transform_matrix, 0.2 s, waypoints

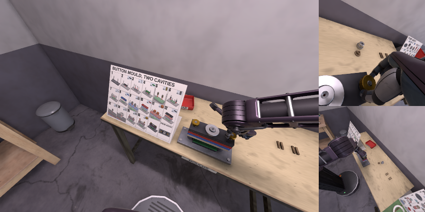R 461 -127 150, 0 -1 -100, 70 -72 0, 16, tips 13 19 104, 12 57 105, 6 38 53, -9 35 47, -18 35 42. Base. Camera 124 33 561, 63 30 -72, 43 -90 0
matrix: 0.719 0.695 -0.002 0.461 0.695 -0.719 -0.006 -0.127 -0.006 0.004 -1.000 0.150; gripper: 0.016; thumb: 0.013 0.019 0.104; index: 0.012 0.057 0.105; middle: 0.006 0.038 0.053; ring: -0.009 0.035 0.047; little: -0.018 0.035 0.042
base: 0.000 0.000 0.000

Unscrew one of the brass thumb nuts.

matrix: 0.477 0.879 -0.001 0.461 0.879 -0.477 -0.005 -0.126 -0.005 0.002 -1.000 0.150; gripper: 0.001; thumb: 0.014 0.031 0.101; index: 0.014 0.045 0.102; ring: -0.009 0.036 0.047
